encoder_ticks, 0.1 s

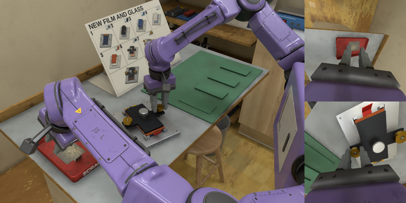R joints 132 23 49 95 -27 -83 124, 509 -108 60, 0 0 -100, 76 65 0, 29. L joints 118 43 72 77 -53 -78 -59, 672 237 159, 46 -20 -86, 79 -34 50, 26. Torso joints 680. Base. Camera 287 637 654, 25 -76 -59, -95 -31 0
3553,2314,2606,3130,1739,1099,3461,29,3392,2542,2864,2920,1446,1157,1372,26,680,0,0,2048

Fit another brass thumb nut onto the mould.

3553,2312,2607,3130,1740,1099,3462,44,3392,2542,2863,2920,1446,1158,1372,26,680,0,0,2048
